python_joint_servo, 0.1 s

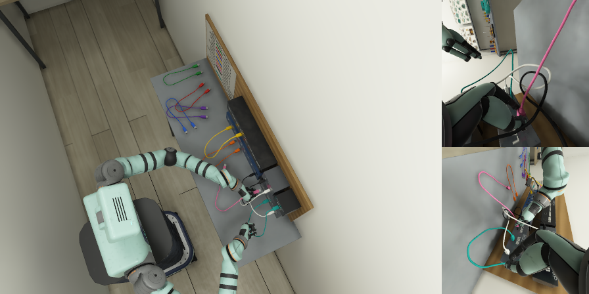R joints 54 76 -53 122 56 -52 7, 531 -231 1026, 65 -28 -71, 39 92 0, 0, tips 13 32 104, 13 47 106, 6 36 62. L joints 61 17 -45 75 55 -50 -41, 625 -64 970, 77 -3 -63, 5 100 2, 5, tips 13 -26 105, 14 -49 106, 6 -38 53. Torso joints 281. Base. Camera 292 -306 2576, 17 31 -94, 90 -43 2
right.servo_j([0.951, 1.320, -0.919, 2.128, 0.974, -0.905, 0.120])
right.gripper.move(0.000)
right.move_thumb(0.013, 0.032, 0.104)
right.move_index(0.013, 0.047, 0.106)
right.move_middle(0.006, 0.036, 0.062)
left.servo_j([1.062, 0.295, -0.783, 1.311, 0.965, -0.877, -0.717])
left.gripper.move(0.005)
left.move_thumb(0.013, -0.026, 0.105)
left.move_index(0.014, -0.049, 0.106)
left.move_middle(0.006, -0.038, 0.053)
torso.move(0.281)
base.move(0.000, 0.000, 0.000)

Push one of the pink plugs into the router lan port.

right.move_index(0.014, 0.047, 0.105)
left.servo_j([1.067, 0.292, -0.770, 1.288, 1.005, -0.874, -0.707])
left.gripper.move(0.000)
left.move_thumb(0.014, -0.034, 0.103)
left.move_index(0.015, -0.041, 0.103)
left.move_middle(0.006, -0.038, 0.054)
